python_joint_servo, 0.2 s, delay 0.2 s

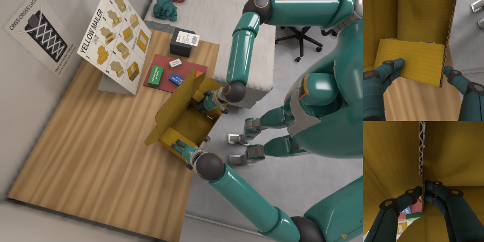R joints 93 28 -88 91 61 -84 26, 516 -32 52, 38 -20 -90, 48 88 1, 0, tips 0 -9 145, 12 6 146, -12 4 146. L joints 61 50 -38 86 74 -80 7, 569 194 81, 20 -31 -93, -83 46 -33, 76, tips 0 46 145, 12 -43 147, -12 -52 145. Torso joints 470. Base. Camera 615 307 741, -3 -35 -94, -100 -5 5
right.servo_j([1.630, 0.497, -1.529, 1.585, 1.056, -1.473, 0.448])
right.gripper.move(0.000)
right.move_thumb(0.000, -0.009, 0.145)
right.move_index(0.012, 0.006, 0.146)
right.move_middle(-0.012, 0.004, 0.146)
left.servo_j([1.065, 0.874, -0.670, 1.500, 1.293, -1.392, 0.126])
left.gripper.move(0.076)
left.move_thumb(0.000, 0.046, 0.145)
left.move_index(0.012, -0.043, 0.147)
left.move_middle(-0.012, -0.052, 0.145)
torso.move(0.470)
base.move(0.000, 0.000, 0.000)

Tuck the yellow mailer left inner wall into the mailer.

right.servo_j([1.625, 0.493, -1.534, 1.577, 1.058, -1.463, 0.439])
right.move_thumb(0.000, 0.015, 0.131)
right.move_index(0.012, -0.014, 0.136)
right.move_middle(-0.012, -0.015, 0.136)
left.servo_j([1.133, 0.814, -0.736, 1.434, 1.279, -1.479, 0.148])
left.gripper.move(0.063)
left.move_thumb(0.000, 0.045, 0.145)
left.move_index(0.012, -0.047, 0.147)
left.move_middle(-0.012, -0.045, 0.146)
torso.move(0.468)
